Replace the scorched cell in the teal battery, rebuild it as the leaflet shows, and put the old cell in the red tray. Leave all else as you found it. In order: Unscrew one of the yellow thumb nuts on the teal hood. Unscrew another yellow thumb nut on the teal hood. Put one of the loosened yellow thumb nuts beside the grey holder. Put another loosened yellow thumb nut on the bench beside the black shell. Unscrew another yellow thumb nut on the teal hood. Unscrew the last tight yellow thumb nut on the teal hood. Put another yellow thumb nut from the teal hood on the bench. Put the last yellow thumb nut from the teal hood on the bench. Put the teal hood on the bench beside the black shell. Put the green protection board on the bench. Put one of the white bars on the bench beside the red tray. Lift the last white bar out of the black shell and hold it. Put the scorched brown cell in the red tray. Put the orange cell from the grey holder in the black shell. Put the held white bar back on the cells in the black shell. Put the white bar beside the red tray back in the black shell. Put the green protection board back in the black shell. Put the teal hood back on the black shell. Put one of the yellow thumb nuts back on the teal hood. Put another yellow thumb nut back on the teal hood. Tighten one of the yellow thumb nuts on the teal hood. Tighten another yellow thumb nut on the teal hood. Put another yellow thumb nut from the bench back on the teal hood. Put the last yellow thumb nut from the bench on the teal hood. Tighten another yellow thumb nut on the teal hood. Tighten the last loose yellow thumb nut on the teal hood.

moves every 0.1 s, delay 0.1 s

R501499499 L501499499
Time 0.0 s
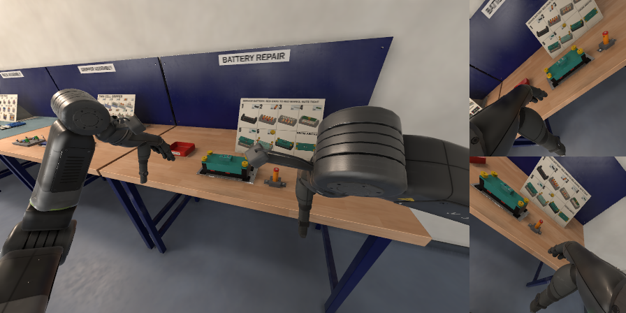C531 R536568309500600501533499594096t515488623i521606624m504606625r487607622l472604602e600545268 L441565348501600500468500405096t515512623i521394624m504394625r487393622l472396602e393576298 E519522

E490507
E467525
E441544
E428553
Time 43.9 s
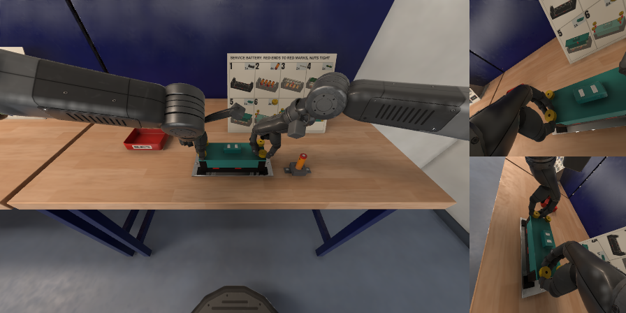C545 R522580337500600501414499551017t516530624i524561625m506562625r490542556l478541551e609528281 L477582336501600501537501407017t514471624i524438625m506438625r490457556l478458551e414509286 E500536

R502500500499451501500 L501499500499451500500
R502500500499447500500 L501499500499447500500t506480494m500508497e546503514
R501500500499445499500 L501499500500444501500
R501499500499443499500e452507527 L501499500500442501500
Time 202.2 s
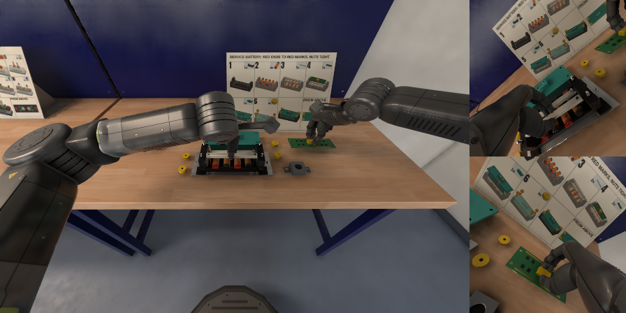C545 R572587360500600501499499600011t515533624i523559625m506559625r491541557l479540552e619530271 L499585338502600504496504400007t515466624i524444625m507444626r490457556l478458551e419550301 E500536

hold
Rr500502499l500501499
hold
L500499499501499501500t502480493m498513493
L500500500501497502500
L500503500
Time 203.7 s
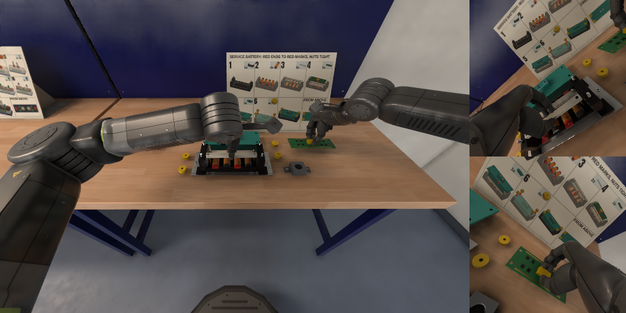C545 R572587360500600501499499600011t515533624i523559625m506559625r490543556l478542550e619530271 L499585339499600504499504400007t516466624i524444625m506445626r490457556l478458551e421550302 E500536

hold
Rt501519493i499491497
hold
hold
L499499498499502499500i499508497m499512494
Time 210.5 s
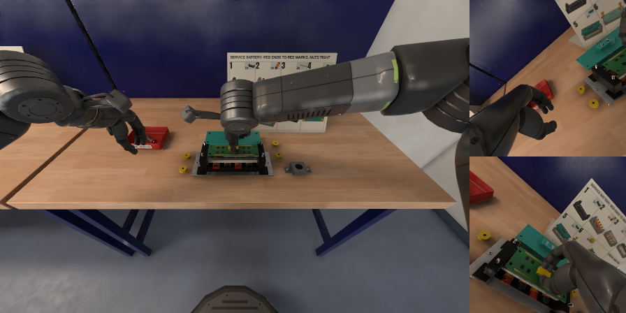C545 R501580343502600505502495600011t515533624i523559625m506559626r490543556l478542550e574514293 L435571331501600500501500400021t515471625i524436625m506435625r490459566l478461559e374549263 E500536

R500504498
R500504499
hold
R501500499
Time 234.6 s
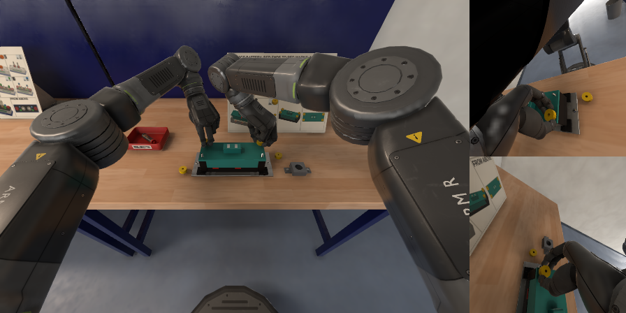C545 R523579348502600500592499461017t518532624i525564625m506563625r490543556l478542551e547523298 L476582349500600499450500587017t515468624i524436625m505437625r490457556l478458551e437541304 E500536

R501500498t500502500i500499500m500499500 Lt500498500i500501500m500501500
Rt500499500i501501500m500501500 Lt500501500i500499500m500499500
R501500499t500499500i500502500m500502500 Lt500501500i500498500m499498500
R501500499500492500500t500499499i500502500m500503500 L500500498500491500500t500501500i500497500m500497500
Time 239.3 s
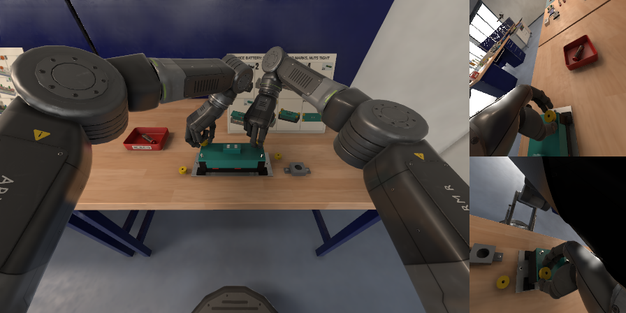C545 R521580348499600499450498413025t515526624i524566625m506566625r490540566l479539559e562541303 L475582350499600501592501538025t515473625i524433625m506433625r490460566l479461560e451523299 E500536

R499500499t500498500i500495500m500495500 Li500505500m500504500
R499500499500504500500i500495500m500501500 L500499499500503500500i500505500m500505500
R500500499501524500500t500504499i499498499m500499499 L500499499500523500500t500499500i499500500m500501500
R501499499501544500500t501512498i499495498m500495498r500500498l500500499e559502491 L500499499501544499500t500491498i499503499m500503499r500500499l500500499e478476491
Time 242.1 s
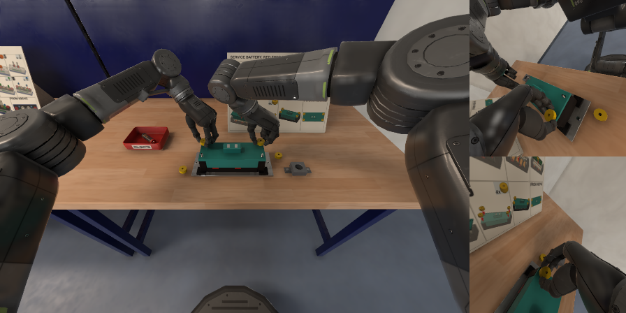C545 R524580348501600500600499503016t515529624i525560625m506561625r490542556l478542551e556517297 L476582348500600500418500557016t516469624i524438625m505438625r490457556l478458551e420542301 E500536

R500499498500526500500 L501498498499527501500
hold
hold
Rt502516495i497490496m500491496r500501500 Lt499484495i498510496m500508497
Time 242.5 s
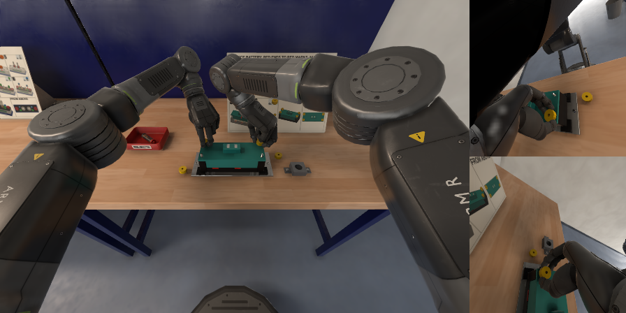C545 R523580347501600500592499460016t515529624i525560625m506561625r490542556l478542551e548523298 L476582349500600500450500587017t516470624i524438625m505438625r490457556l478458551e436541304 E500536

Rt501507499i499496499m500496499 Lt500493498i499504499m500503499
Rt500499500i500501500m500501500r500499500 Lt500501500i500499500m500499500
R500499499500496500500t500499500r500499500 L500498498500496500500t500501500i500499500m500499500
R500499499500476500500t500498500i500502500m500502500 L500499498500477500500t500501500i500498500m500498500
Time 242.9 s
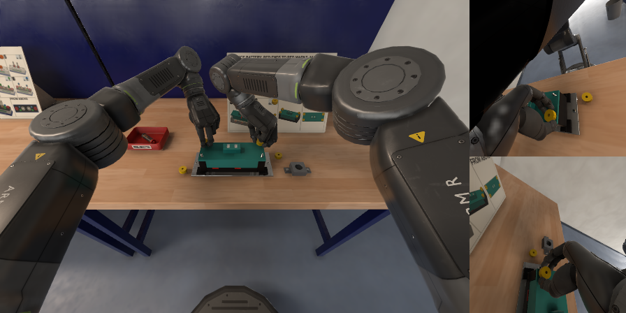C545 R523580347501600500592499460018t516528624i525561626m506561625r490543556l478542551e548523298 L476582348499600499450500587018t516471624i524437626m505437625r490457556l478458551e437540304 E500536

R500499499500455500500t500498500i500502500m500502500 L500499498500456500500t500502500i500498500m500498500e447502490
R500498499500445500500t500496500i500505500m500505500 L499498498500445500500t500504500i500495500m500496500
R500498499500444500500t499493500i500509500m500509500r500498503l500499501e541486493 L500498497500443499500t500507500i499492500m500494500r500500503l500501501e438495476
R501499499500444501500t499496500i499508499m501507500r500499506l501498505 L501499498500443499500t500505500i499494500m501494500r500502506l501502505
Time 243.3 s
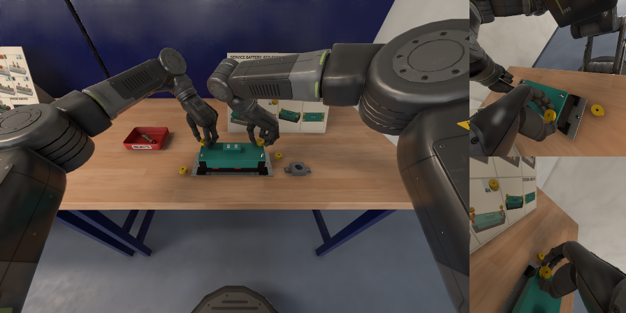C545 R524580348501600500599499513024t516525624i525565626m506564625r490542556l478542551e557516296 L476582348499600499413499550024t515473624i525434626m505434625r490457556l478458551e418541300 E500536

R502499499501444501500t500499500i499504500r500499505l500499504 L502499499500443499500t500502500i499497500m501496500r500501504
R501499499501449500500t500501500r500500503l500500504e544496488 L502499499501448499500r500502506l501502504e469479475
R501499499500454500500r500500502l500499504 L501498499501453499500l500501505
R501499499500457500500r500500502 L500498499501456499500e492467482
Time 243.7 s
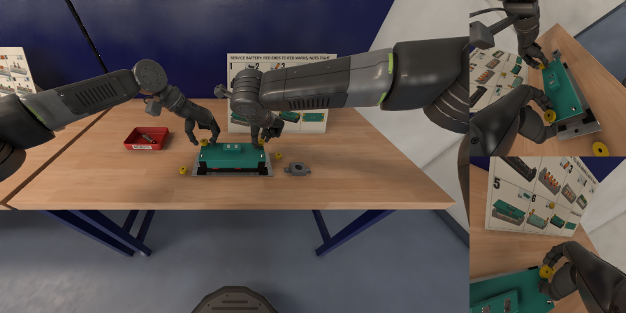C545 R524580349501600501559499581035t515522624i524572626m506571625r490541561l478540555e576513292 L477582349500600499404499472034t515478624i524428626m506429625r490458562l479461555e399535289 E500536

R502500499500459501500r500500502l501499503 L501499499500458499500r500500502
R502499499500461501500r500500502e534512490 L502499498500460500500
R502499500500461501500r500500502 L502499498500461500500r500500501
R501499500500460500500r500500502 L500499499500459500500e517477500
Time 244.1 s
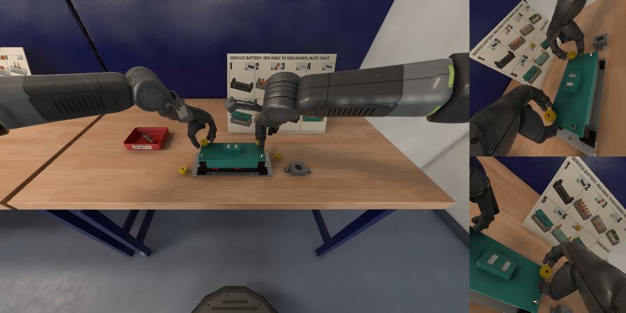C545 R523580350500600501502499600034t515522624i524571626m507571625r490540564l479539559e592517288 L477582349501600499437500422034t515478624i523428626m506429625r490459565l478461559e398521284 E500536

R501499500500460500500 L500498499500459500500e519490508
R500499499500460501500 L500499499500459500500
R500499500500460501500 L500499499500459500500
R501500500500459500500 L501499499500459501500
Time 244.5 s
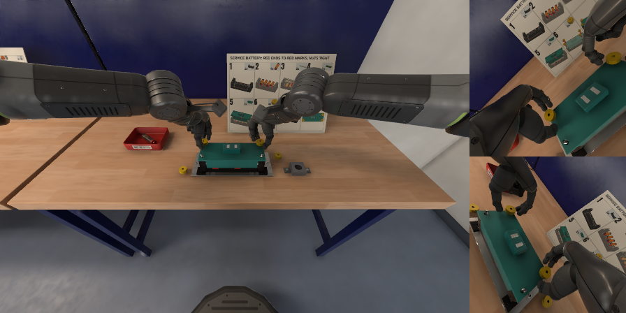C545 R522580350500600501446499584034t515522624i524571626m507571625r490540566l479539559e602524285 L477582350502600500492500400034t515478624i523428626m506429625r490459566l478461560e406515285 E500536

R501499500500458500500 L501499499500458501500e539489512
R500499499500457500500 L501499499500457500500
R499499499500454500500 L500499499500453500500e546496513
R500499499500449500500 L500500499499449500500
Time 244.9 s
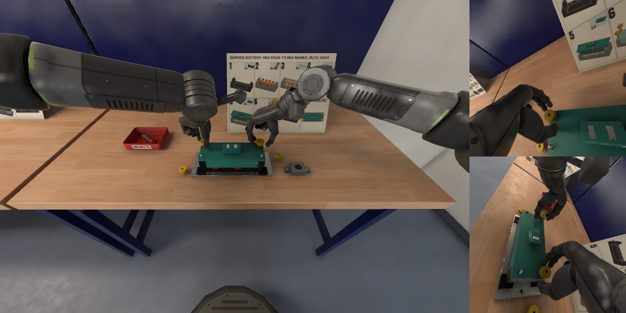C545 R522580350499600500408499538034t515522624i524571626m507571625r490540566l479539559e602536289 L476582350501600502550501414034t515478624i523428626m506429625r490459566l478461560e421510290 E500536

R499499499500444500500 L500499498499444500500
R499500499500443500500 L500500498499443500500e546515514
R498499499500442500500 L500500499500443500500
R499499498501444499500e430495518 L500499498500444500500
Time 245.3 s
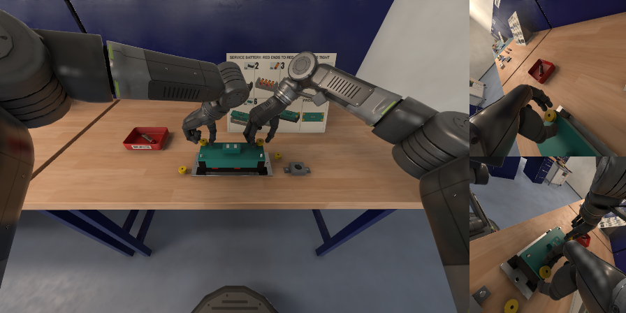C545 R521580349498600500407498463034t515522624i524571626m507571625r490540566l479539559e586543298 L476582350500600502597500474034t515478624i523428626m506429625r490459566l478461560e440513295 E500536

R499499498501451499500 L500499498499451500500
R499497498500471498500 L499499498499472500500
R500498498500490498500 L499500498500491500500
R501498498 L500499498
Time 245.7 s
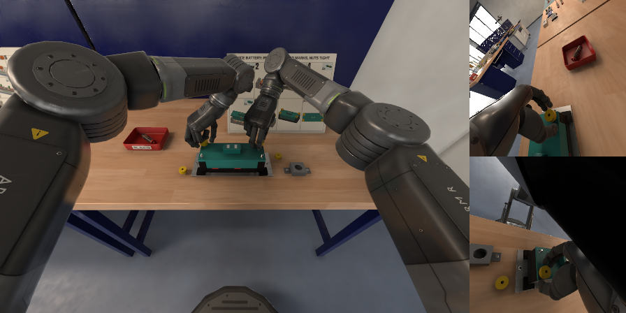C545 R521580348498600498449497414034t515522624i524571626m507571625r490540566l479539559e563542303 L476582349499600501592501538034t515478624i523428626m506429625r490459566l478461560e451522299 E500536

hold
hold
Ri500498500m500499500 Lt500499500i500502500m500501500
Rt500504500i500494500m500495500 Lt500495500i500506500m500505500
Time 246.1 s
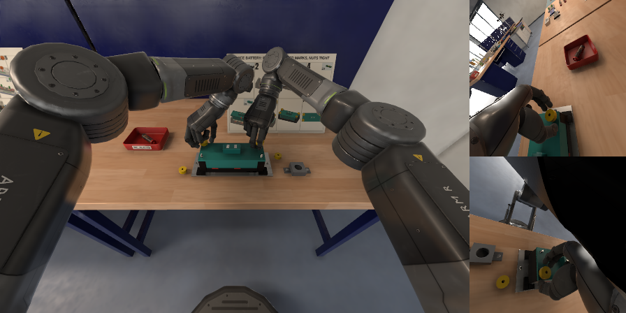C545 R521580348499600499450498413034t515522624i524571626m507571625r490540566l479539559e562542304 L476582349499600501592501539034t515478624i523428626m506429625r490459566l478461560e451522299 E500536

hold
Rt500504500i500494500m500495500 Lt500496500i500506500m500505500
Rt500504500i500494500m500495500 L500499499t500496500i500506500m500505500
R501498498i500494500m500495500 Lt500496500i500506500m500505500
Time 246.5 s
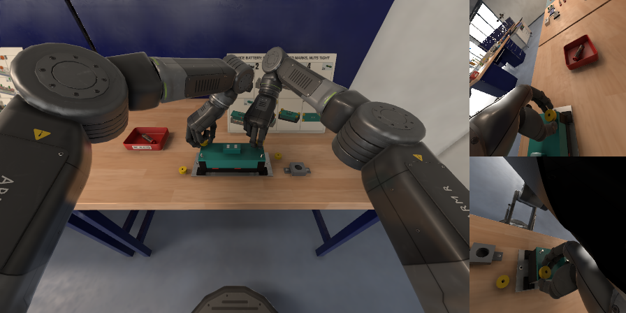C545 R521580348499600499450499413025t515526624i524565626m506567625r490540566l479539559e562542304 L476582349499600501592501539024t515473624i523434626m506434625r490459566l478461560e451522299 E500536

Rt500504500m500495500 Li500501499m500505500
R501499498500504500500i499496499m500498499e504497500 L500499499500504500500t500499500i500503499m500501500
R501500498500523500500t501511497i499493497m499495497r500500498l500500498e531498497 L500499500500523500500t500491497i499507498m500503498r500500499l501499499
R501500498500544500500t502519494i498490496m499492496r500500497 L500499499500544500500t501484495i499511497m500506497r500500497l501499497
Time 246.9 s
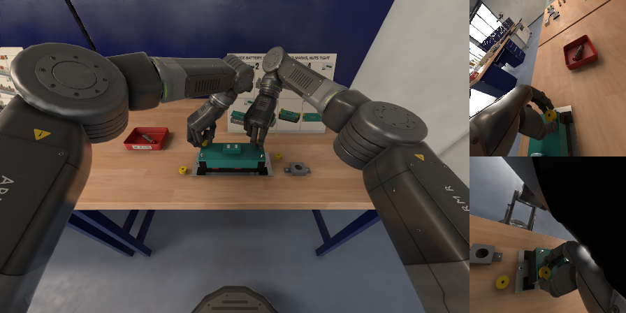C545 R521580348499600499448499415020t515527625i524562626m507563626r490540566l479539559e563541303 L476582350499600501593501537021t515472625i524436626m506437626r490459566l478461560e451522299 E500536

R501499499500555500500t503521493i498489496m499491496l501500497 L500498499500554500500i499509497e469475488
R501499499500558500500t504520493i498488496m500490496r500500497e563496478 L500498499500557500500t501484495i498509497m500507497r500500497
R500499499501558501500r500500497l501501497 L499498499500557500500t502482494i498510497m499508496r500500497l501500498
R499499499501557501500t504519494 L499498499500556499500t502480493i498511497m499509496l501500498
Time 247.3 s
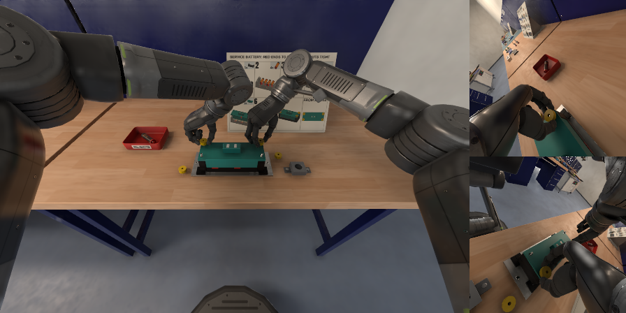C545 R521580349500600500405500469017t514530624i524561625m506563625r490540563l479539557e587540297 L476582350499600501594501466018t515470624i524438625m506437625r490459563l479460557e439512295 E500536

R499498499500552501500r500500497l500500498e531476476 L499498498500551499500r500500497l500500498e455497487
R500499499500548501500l500500498 L499498498500546500500l500500498
R500499499501545501500r500501497l500500498e508466483 L500498499500543500500r500499497l500500498
R500499498501541501500 L500499499500541499500
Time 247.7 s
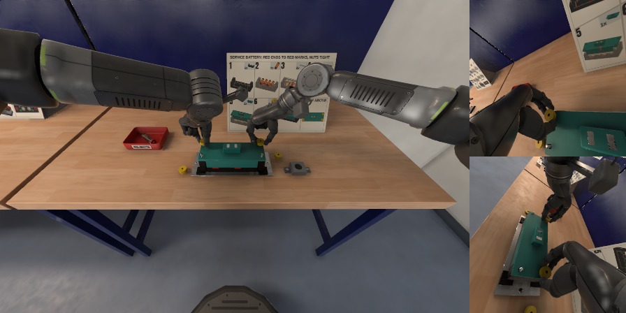C545 R522580350500600500410500544017t514530624i525561625m506562625r491540559l479540554e602531288 L476582350500600501545501411017t516469624i525437626m505438624r490460560l479460554e420510289 E500536

R500498498501540500500t505520493l500501498 L500499499500540499500t501481494r500499498l500499498
R500499499500540500500i497488496r499501498e482466495 L500499499500539500500e469515490
R500499499500542500500e479475500 L500499499500541500500r500499498
R500498498500542500500e479491508 L500499498500541500500
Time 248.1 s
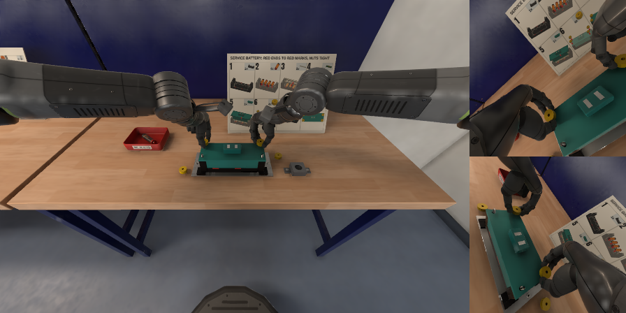C545 R523580350499600501450499587016t514530624i525561625m506562625r490541557l479541552e599517283 L477582349501600500487500401017t516469624i524438626m505438624r490459557l478460552e405516285 E500536

R499499499500541500500t504519494r500502499l500501499 L500499499500541499500r500499499l500499499
R499499499500540500500 L500499499500540499500
R499499499500540500500e463488510 L500499499500540500500e492540508
R500499499500541499500 L500499499501541500500
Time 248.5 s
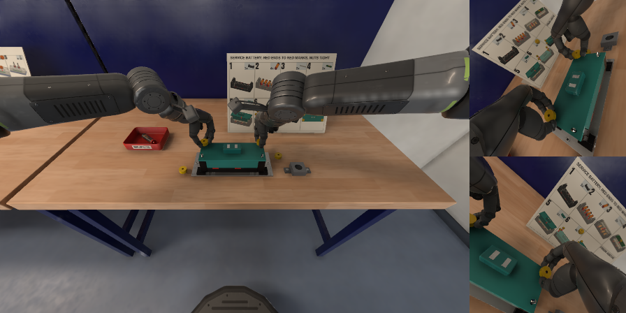C545 R524580350499600501508499600017t515530624i525561626m506562625r490543556l478542551e589512287 L477582349501600499434500425017t516470624i524438626m505438624r490458556l478459551e397525284 E500536

R500499499499543499500 L500499499500543500500
R500499499499547500500 L500499499500547501500
R500499499500552500500e457513517 L500500499500551501500
R500499498500556500500 L500500498501556500500
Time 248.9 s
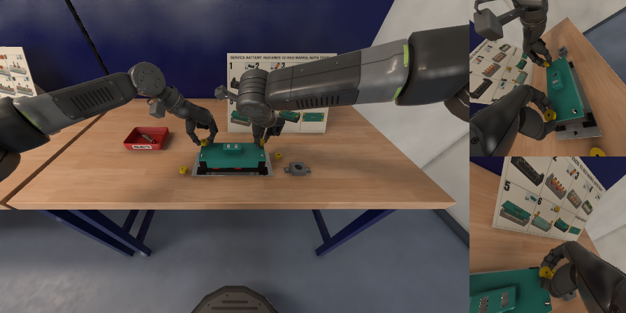C545 R524580349500600501564499576017t515529624i525561625m506562625r490543555l478542550e573510291 L477582349500600498402500478016t516469624i525438626m505438624r490458556l478458551e400539290 E500536

R500499498499557500500 L500500498500557500500
R500499498499558500500 L500500498500558500500t500481493i497512496m501508497e562501525
R500499498499557500500 L500500499500558501500
R500499498499549500500e465520506 L500499499500549501500
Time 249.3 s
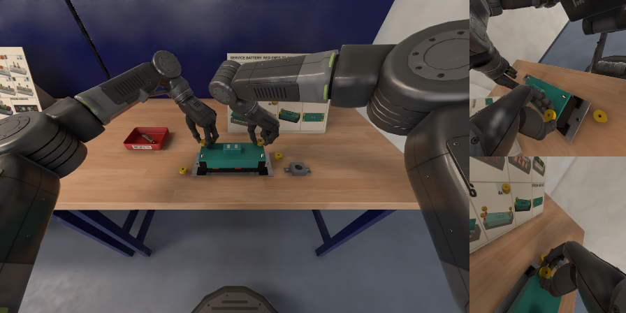C545 R524580348501600501600499505017t515529624i525560625m506562625r490543555l478542550e557518297 L476583348501600499417501556016t516469624i524438626m505438624r490458556l478458551e420543301 E500536

R500499498499527500500t505521493m500492497 L500499498500527501500
R499498498499509500500
L500499498501501502500
hold
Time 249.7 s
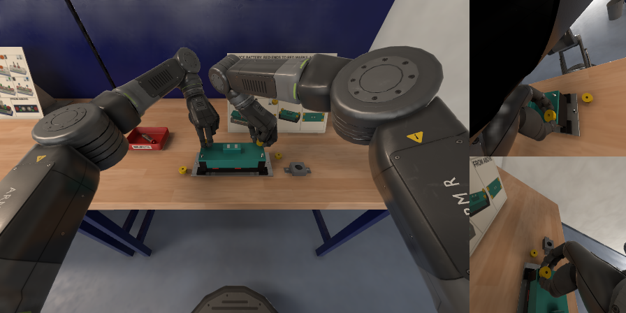C545 R523580348502600500592498461017t515529624i525560626m506562625r490543555l478542550e547523298 L476582348501600498450502587017t515470624i524438626m506438625r490458556l478458551e436542304 E500536

R500499498
hold
hold
hold
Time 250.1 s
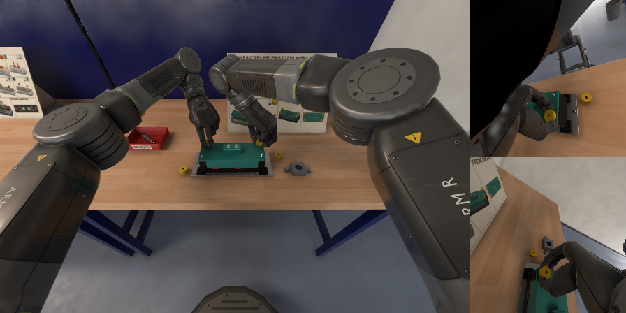C545 R523580348502600499592498461017t516530624i525561626m506562625r490543555l478542550e547523299 L476582348499600499450501587017t515470624i524438626m506438625r490458556l478458551e437542304 E500536

R501498497 L501499497t502480493i498511496
hold
hold
hold
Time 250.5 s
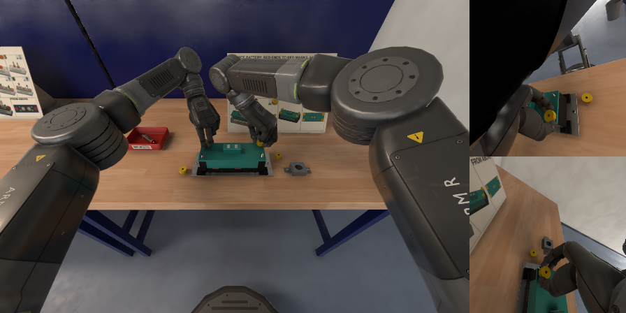C545 R523580347502600499592498461017t516529624i525561626m506561625r490543555l478542550e548523298 L476582348499600499450501587017t515470624i524439625m506438625r490458556l478458551e436542304 E500536

Rt502513496i498492497m500495498 Lt502487496i499506498m500505498
Rt500502500i500499500m500499500 L500498498t500498500i500501500m500501500
Rt500499500i500501500m500501500 Lt500501500i500499500m500499500
R501499499500496500500t500499500i500501500m500502500 L501499498500496500500t500501500i500498500m500498500
R500499499500477500500t500499500i500502500m500502500 L500499499501477500500t500501500i500498500m500498500e473499496
R500499499500456501500t500498500i500503500m500503500 L500499499501456500500t500502500i500497500m500497500
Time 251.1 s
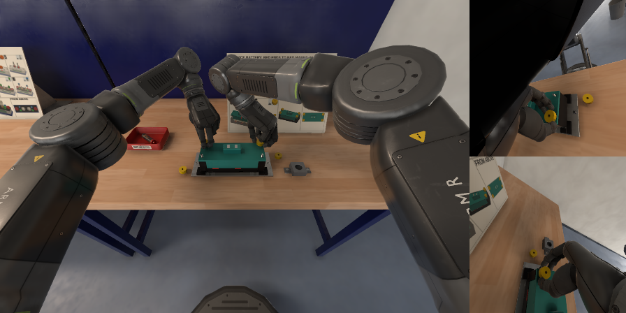C545 R523580347501600499594498467021t516527624i525563626m506563625r490543555l478542550e548522298 L476582348499600499445500583021t515473624i524437626m506437625r490458556l478458551e435542304 E500536

R500499498500446501500t500493500i500510500m500508500r500498502l500499502 L499499498500446500500t500506500i499492500m500493500r500501502l500501502e437500481
R500499499501444500500t499493500i499508500r500499504l500499503e541487493 L501499498500443499500r500501504l500501503
R501499499501444500500t499497500m500505500r500498507l501498506 L501498498500443499500t500503500i500495500r500503505l501503504
R502500499500444500500i499501499l501499504 L501498499501443499500r500501506l501501505e455489473
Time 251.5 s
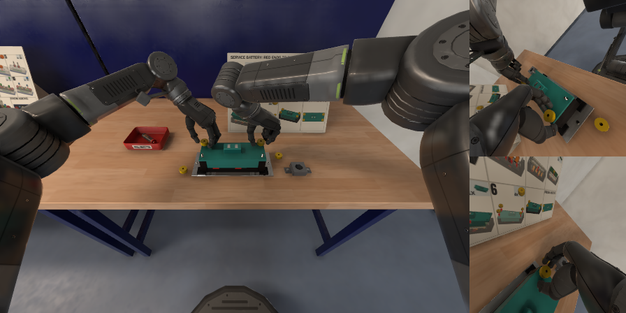C545 R524580348501600501590499543035t516521624i525571626m506571625r490542558l478541553e562514295 L477582348499600499402499521034t514478624i523429626m506430625r490459559l478459553e412541297 E500536

R501498498500449500500r500499503 L502498499501448499500e468476474
R501498498500454500500t500501500r500500502l500500502 L502497498501453499500r500499503l500500503
R501499499500457501500r500500502 L501498499501456499500r500500502
R502501500500459501500e537510490 L501499500501459499500r500500502l500500502e499470488
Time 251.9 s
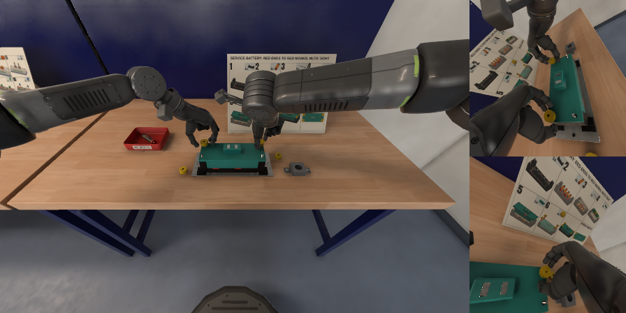C545 R524580349501600501538498593034t515522624i524571625m506571625r490541563l479540557e580513291 L477583349500600499414500450034t514478624i524429626m506429625r490459564l478461558e398533287 E500536

R502500500500461501500r500500502l500500502 L501499499500460499500
R501499499500461500500 L501498498500460500500
R501499499500459500500 L501498499500458500500e517481503
R501499499500459501500r500499501l501499501 L501498500500458500500e519493510
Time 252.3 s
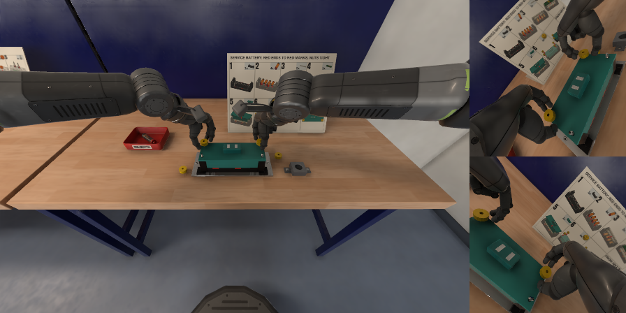C545 R523580350501600501480499598034t515522624i524571625m506571625r490541565l478540559e595518287 L477582349501600500456500410034t514478624i524429626m506429625r490460566l478461559e399520283 E500536

R501500500500459501500 L501498500500458500500
R500499500500460501500 L500498500500459500500
R501500499499460500500 L500499499500459500500
R501500499500458500500 L501499499500457500500e540489513
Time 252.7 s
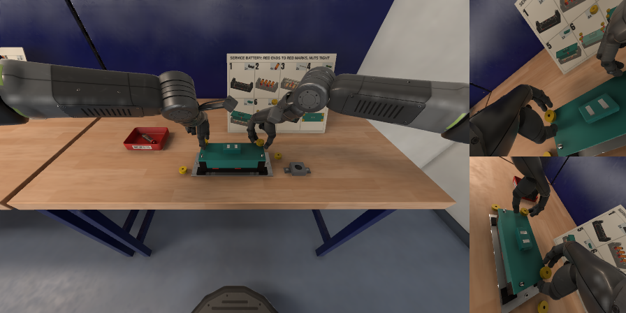C545 R522580350499600501428499569034t515522624i524571625m506571625r490540566l479539560e603527286 L477582350502600501515501401034t514478624i524429626m506429625r490459566l478461559e408516288 E500536

R500500500500456500500 L501499498500456501500
R500499500500454500500 L500499498499454501500
R500499499500448500500 L500499498499448500500e547502514
R499499499500444500500 L500500498499444500500
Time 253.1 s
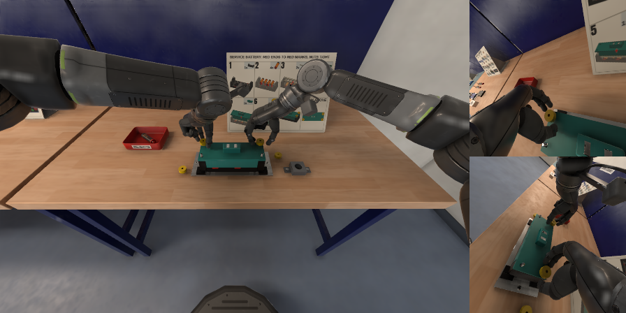C545 R522580349499600500401499512034t515522624i524571625m506571625r490540566l479539560e600539291 L476582350501600502572501431034t514478624i524429626m506429625r490459566l478461559e424513292 E500536

R499499499500442500500e443506526 L500500498499442500500e549510512
R499499499500443499500 L500500498499443500500
R499498499501442499500 L500498499500443500500
R499498498500453499500e434493510 L500499499500454500500e529523509
